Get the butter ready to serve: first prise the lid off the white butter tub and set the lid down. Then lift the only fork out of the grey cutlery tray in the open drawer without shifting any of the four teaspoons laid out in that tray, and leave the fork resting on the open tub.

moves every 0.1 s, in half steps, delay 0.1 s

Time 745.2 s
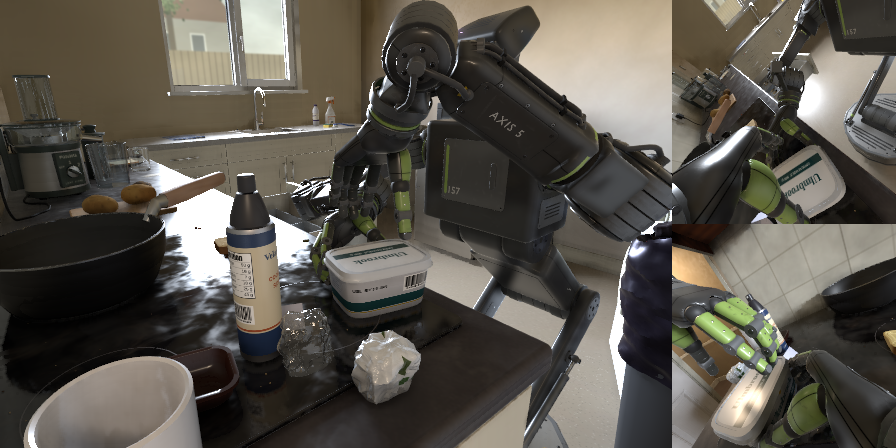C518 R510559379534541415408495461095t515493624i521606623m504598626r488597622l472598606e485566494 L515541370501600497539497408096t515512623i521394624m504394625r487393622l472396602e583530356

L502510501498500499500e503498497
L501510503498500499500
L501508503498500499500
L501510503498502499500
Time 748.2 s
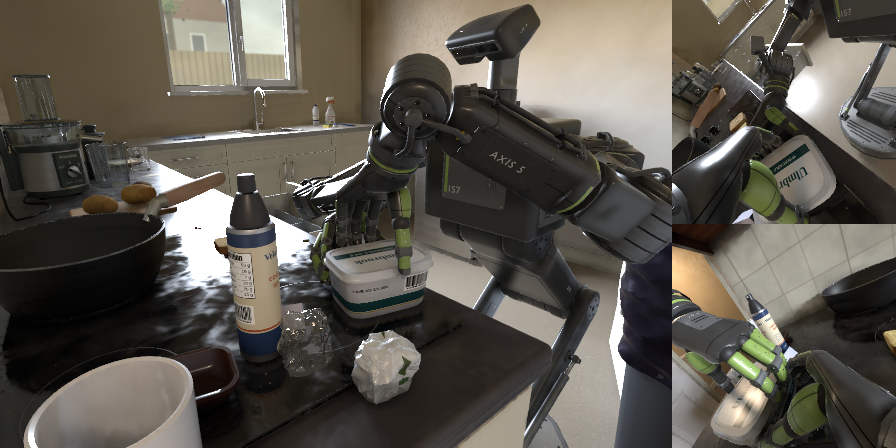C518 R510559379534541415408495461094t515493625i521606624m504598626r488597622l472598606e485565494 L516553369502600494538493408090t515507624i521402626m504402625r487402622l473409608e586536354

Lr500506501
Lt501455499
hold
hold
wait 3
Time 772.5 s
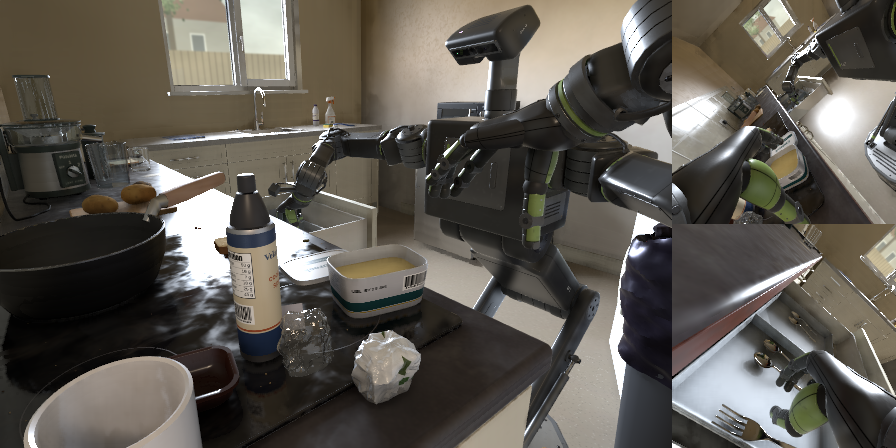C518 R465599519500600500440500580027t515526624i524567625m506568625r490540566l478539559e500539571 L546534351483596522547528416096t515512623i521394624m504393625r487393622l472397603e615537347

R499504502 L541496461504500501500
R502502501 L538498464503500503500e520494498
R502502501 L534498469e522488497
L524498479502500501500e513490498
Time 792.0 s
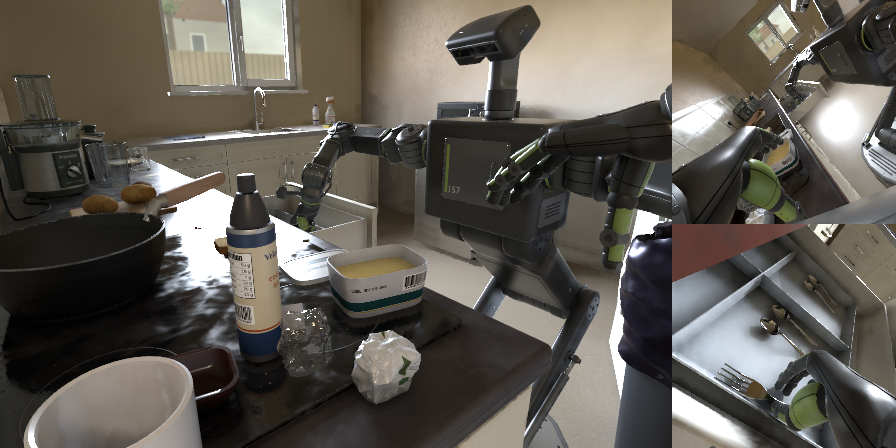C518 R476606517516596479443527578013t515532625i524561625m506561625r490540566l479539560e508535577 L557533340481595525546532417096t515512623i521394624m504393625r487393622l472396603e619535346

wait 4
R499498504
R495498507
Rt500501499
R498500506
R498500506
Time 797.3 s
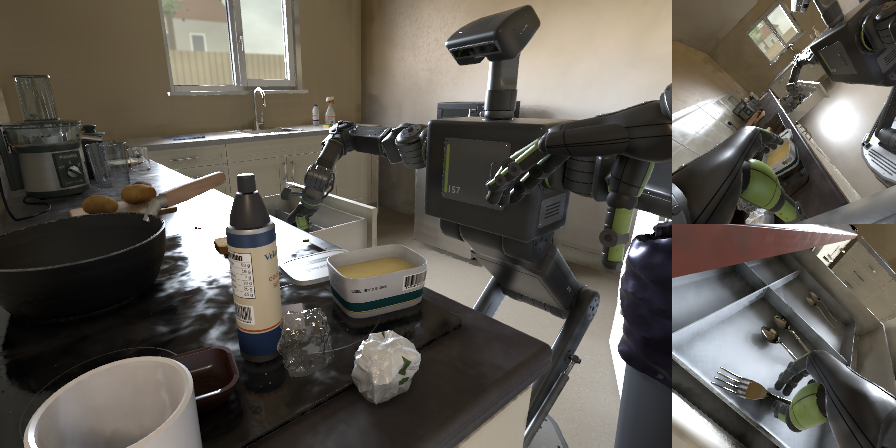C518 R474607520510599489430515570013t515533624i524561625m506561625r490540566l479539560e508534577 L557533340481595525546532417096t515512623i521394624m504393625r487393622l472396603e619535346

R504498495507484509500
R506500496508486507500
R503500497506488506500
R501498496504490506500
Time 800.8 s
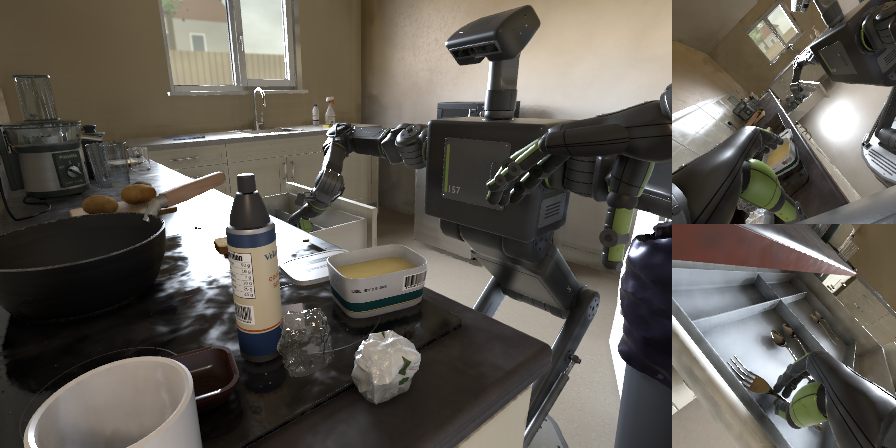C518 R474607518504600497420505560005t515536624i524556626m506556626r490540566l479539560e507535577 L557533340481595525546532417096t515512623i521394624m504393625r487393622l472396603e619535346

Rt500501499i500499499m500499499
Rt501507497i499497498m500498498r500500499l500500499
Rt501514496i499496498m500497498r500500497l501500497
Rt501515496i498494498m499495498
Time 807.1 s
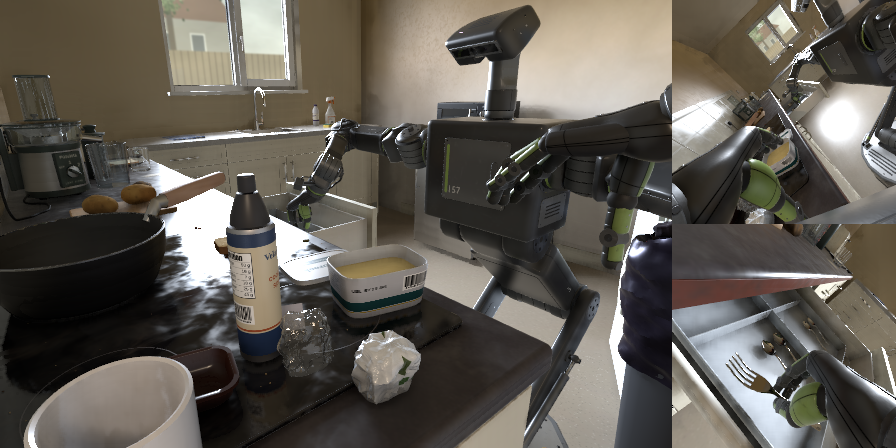C518 R474596519504600497420505560002t515538624i524554625m506555625r489542556l478542551e510533579 L557533340481595525546532417096t515512623i521394624m504393625r487393622l472396603e619535346

hold
R502498501
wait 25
Rt502513496i497492497
hold
hold
hold
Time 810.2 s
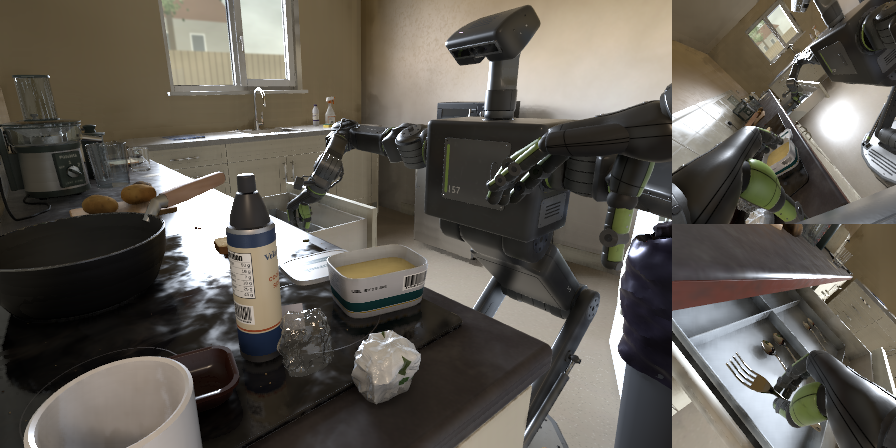C518 R474596519504600497420505560002t515537624i523554625m506555625r489542556l478542551e510532579 L557533340481595525546532417096t515512623i521394624m504393625r487393622l472396603e619535346

hold
R500496500500498500500
R500486500500494500500
R500472500500490500500
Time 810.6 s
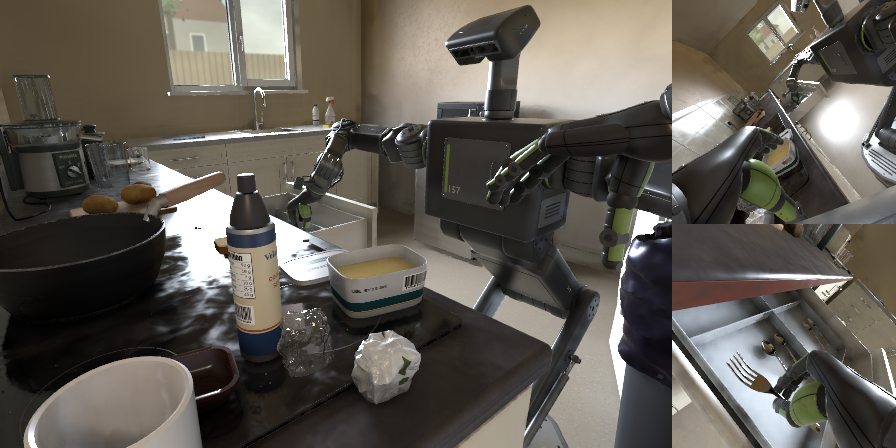C518 R474595519504600497419505558002t515537624i523554625m506555625r489542556l478542551e510532579 L557534340481595525546532417096t515512623i521394624m504393625r487393622l472396603e619535346

R500466500500486500500
R500464500500486500500
R498462499499484502500
R498460499499482502500
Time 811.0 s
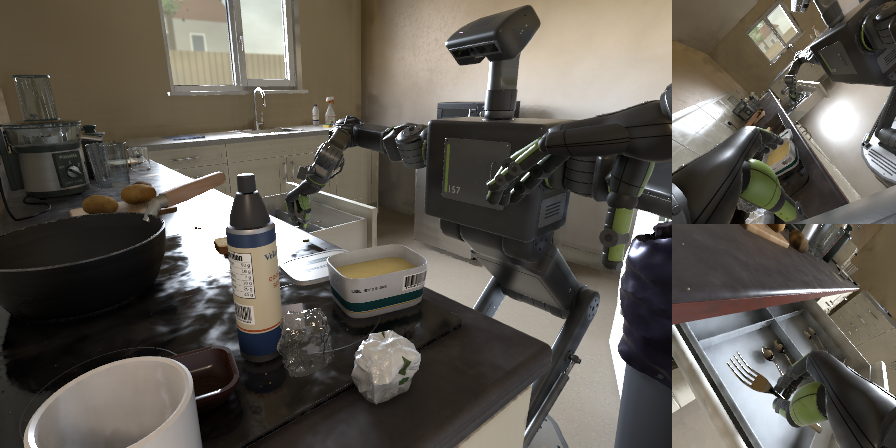C518 R473588519503600498413504549002t515537624i523554625m506555625r489542556l478542551e514530581 L557533340481595525546532417096t515512623i521394624m504393625r487393622l472396603e619535346

R500462500500482500500
R498464499500480500500
R499466497500478500500e521498512
R501468496500478500500t501514495
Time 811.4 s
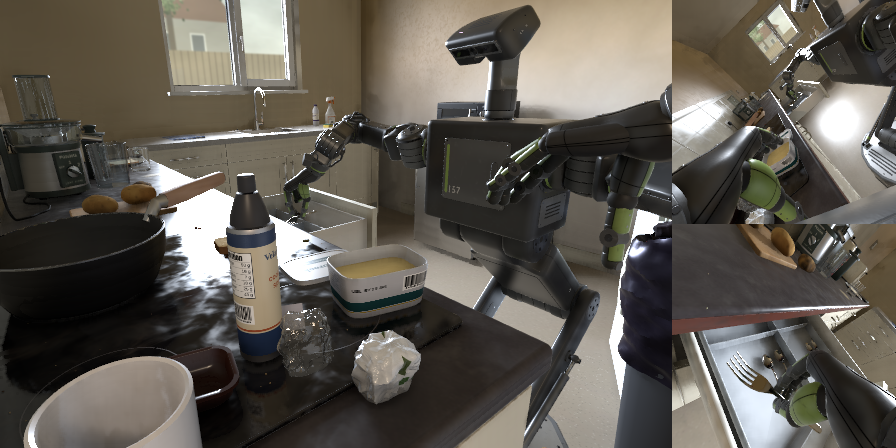C518 R473580519504600498407504535002t515537624i523554625m506555625r489542556l478542551e519528584 L557533340481595525546532417096t515512623i521394624m504393625r487393622l472396603e619535346

R501470496500478500500
R499472496500476500500
R500472494498474499500
R501472492498474499500
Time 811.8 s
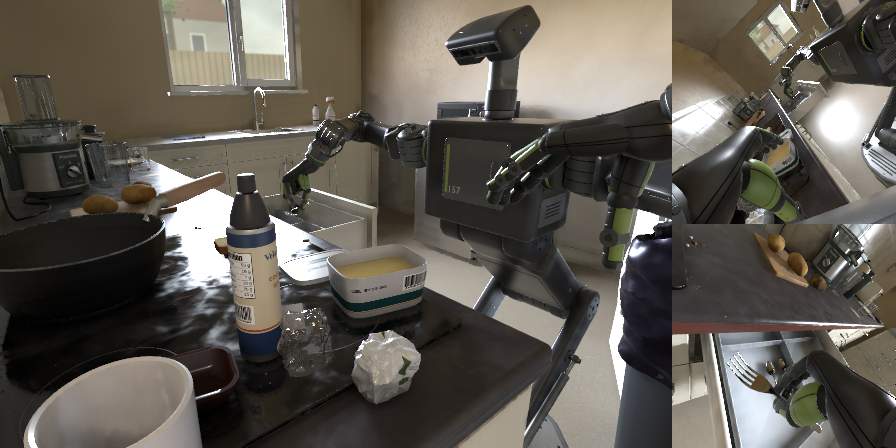C518 R473574518504600499402504518002t515537624i523554625m506555625r489542556l478542551e523527586 L557533340481595525546532417096t515512623i521394624m504393625r487393622l472396603e619535346

R500472489499472502500
R500470489499472502500
R501470490500472500500
R503468486500472500500
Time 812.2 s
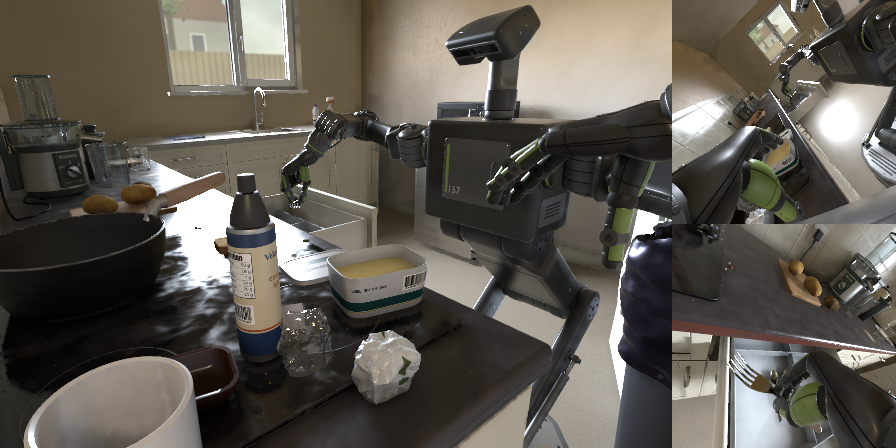C518 R473568515504600500400504496002t515537624i523554625m506555625r489542556l478542551e526527587 L557533340481595525546532417096t515512623i521394624m504393625r487393622l472396603e619535346

R502464482500470500500
R503460473498470499500
R502456463498470499500
R502454452500470500500
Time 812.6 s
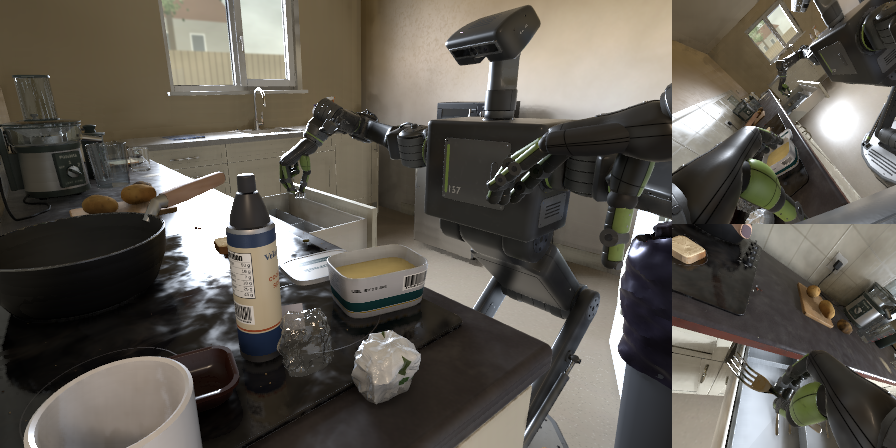C518 R474559509504600500404504474002t515537624i523554625m506555625r489542556l478542551e523528586 L557533341481595525546532417096t515512623i521394624m504393625r487393622l472396603e619535346

R501454441500470500500
R500456432500470500500
R504460427500470500500
R507464426500472500500
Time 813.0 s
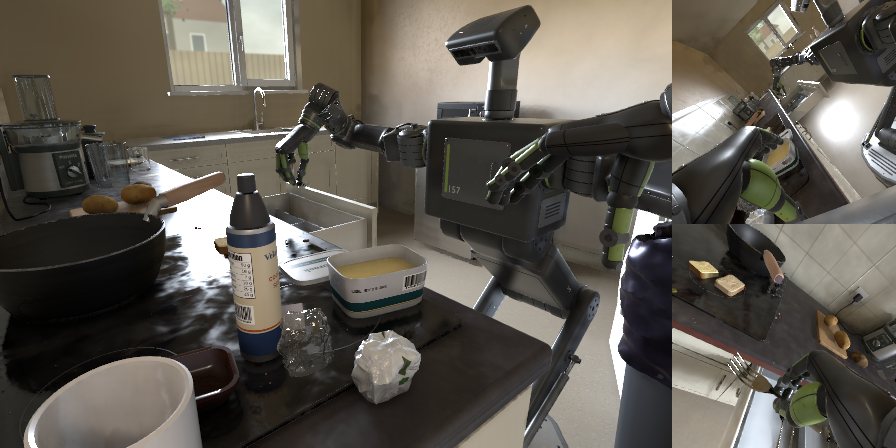C518 R474550495503600501412504453002t515537624i523554625m506555625r489542556l478542551e506532575 L557533340481595525546531417096t515512623i521394624m504393625r487393622l472396603e619535346

R509472431500480500500
R510478434500490500500e436504429 Le501500498
R515478433
R517480432
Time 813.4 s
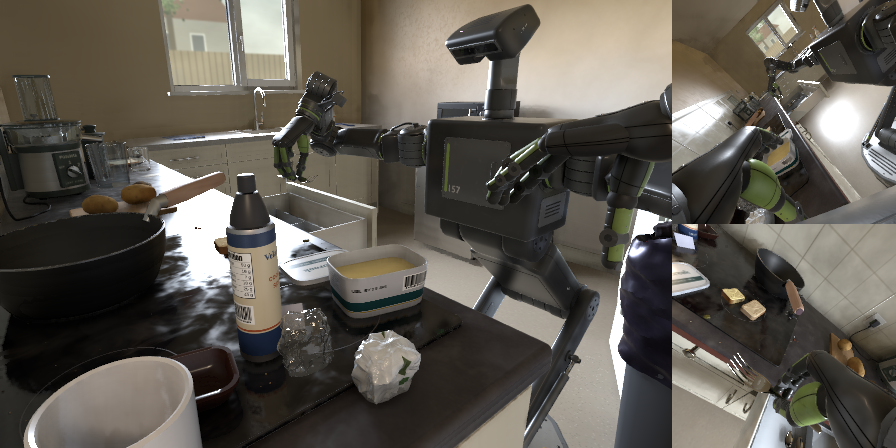C518 R476545480503600502417504444002t515537624i523554625m506555625r489542556l478542551e491534559 L557533340481595525546531417096t515512623i521394624m504393625r487393622l472396603e619535346

R516482431t500514495i499493497m500495497
R516484429e462482421
R519486428e472466429
R521486429e479458438
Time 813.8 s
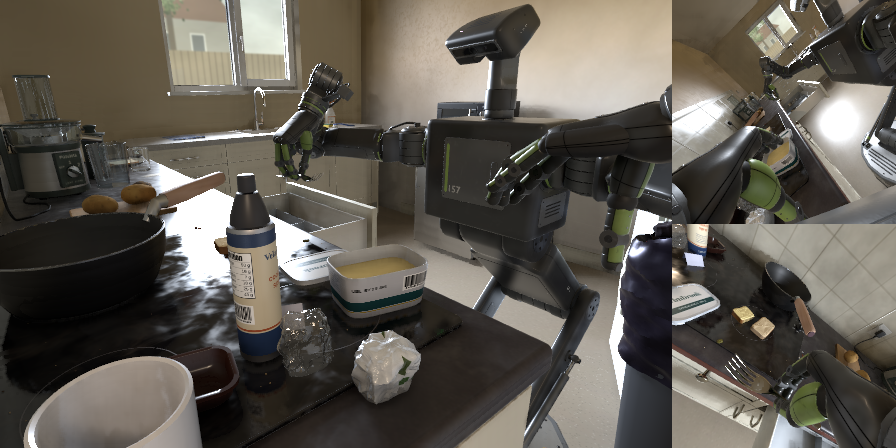C518 R479542464503600502417504444002t514538624i524553625m506556625r489542556l478542551e482530542 L557534340481595525546531417096t515512623i521394624m504393625r487393622l472396603e619536346

R521486427498498499500e486454438
R523490429e491454442
R523492429e494456439
R521490427e495464428
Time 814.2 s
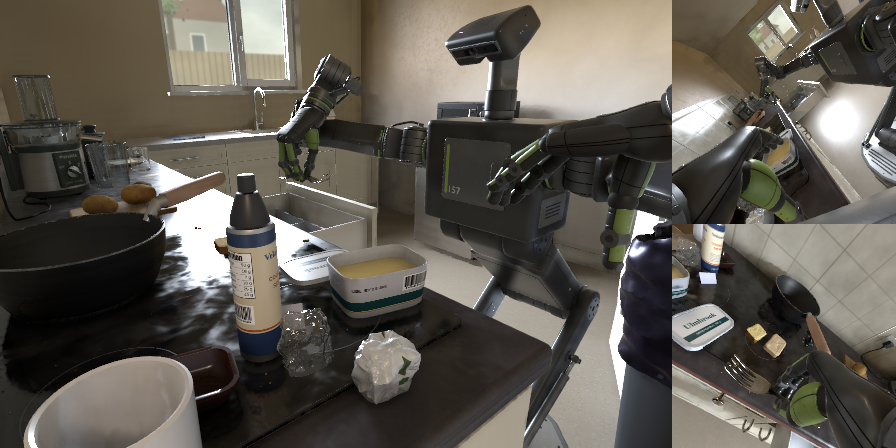C518 R484540448504600502417504444002t514538624i524553625m506556625r489542556l478542551e479520528 L557534340481595525546532417096t515512623i521394624m504393625r487393622l472396603e619535346

R523492428e497474423
R525494428e503468431
R524496430e507466437
R524496432e509476431
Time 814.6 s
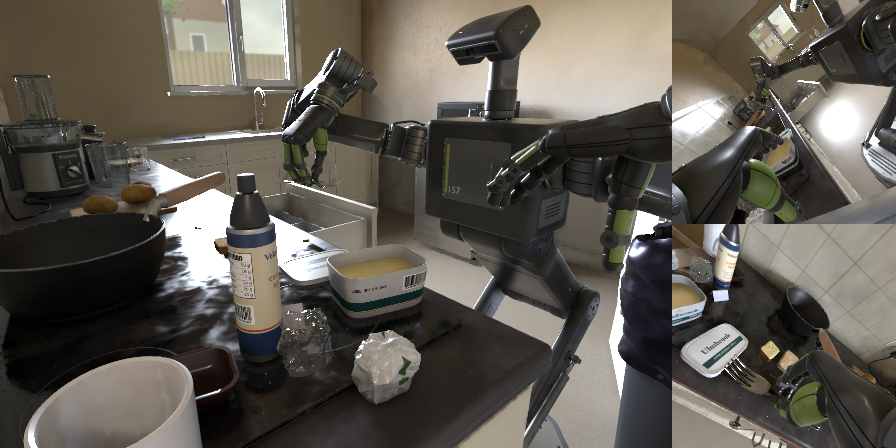C518 R489539431504600502417504444002t514538624i524553625m506556625r489542556l478542551e479513512 L557534340481595525546532417096t515512623i521394624m504393625r487393622l472396603e619535346

R522498436e509488431
R522498438498502499500
R523498440498504499500
R525496441497504501500t502514495i499494498m500493497
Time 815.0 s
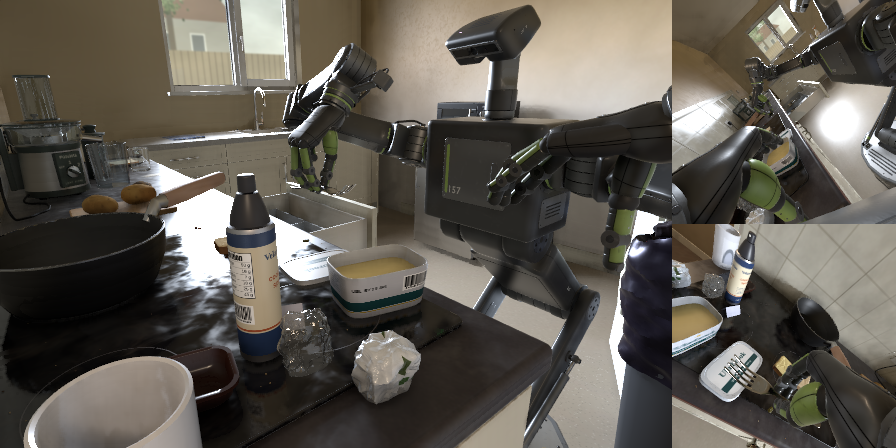C518 R494539417504600502417505445002t514538624i524553625m506556625r489542556l478542551e482510498 L557534340481595525546532417096t515512623i521394624m504393625r487393622l472396603e619535346

R525496441497504501500
R524498443498504499500
R522498444498504499500
R522498444498504499500
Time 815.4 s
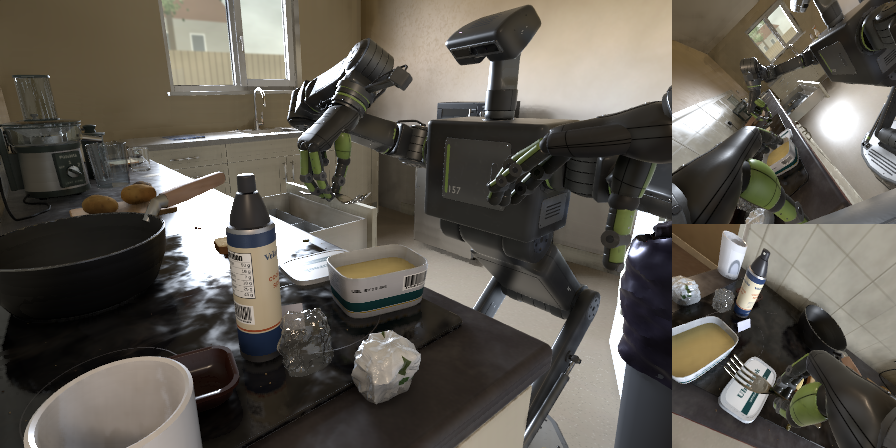C518 R499539403504600501415504447002t514538624i524553625m507556625r489542556l478542551e487509484 L557534340481595525546532417096t515512623i521394624m504393625r487393622l472396603e619535346

R521500446498504499500
R522500450497504501500
R520500454497504501500
R520500454
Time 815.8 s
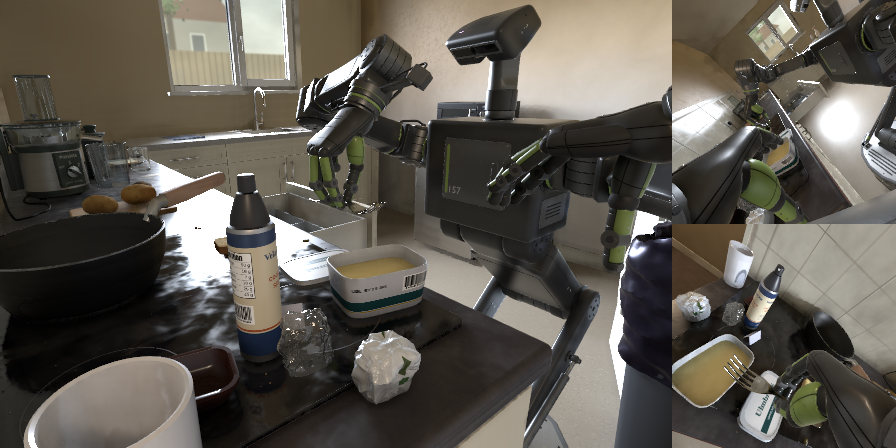C518 R503539391504600500413504450002t514538624i524553625m507556625r489542556l478542551e493508473 L557534340481595525546532417096t515512623i521394624m504393625r487393622l472396603e619535346

R520502456498502499500t503514495
R519502458498504499500
R520502462e534494463
R519500464498502499500e536484470
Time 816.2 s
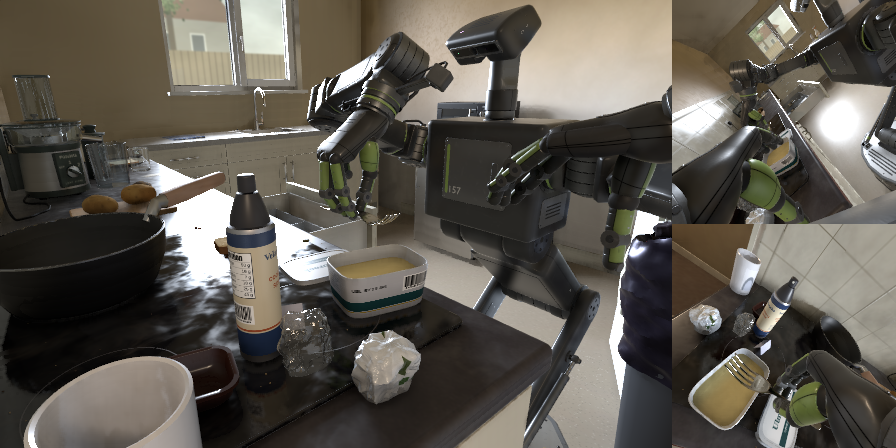C518 R508540381505600500412504452002t515538624i524554625m507555625r489542556l478542551e500507465 L557534340481595525546532417096t515512623i521394624m504393625r487393622l472396603e619536346

R518500468498502499500e536478475
R516502472e534482476
R516508474e528498474
R513512475e526504475
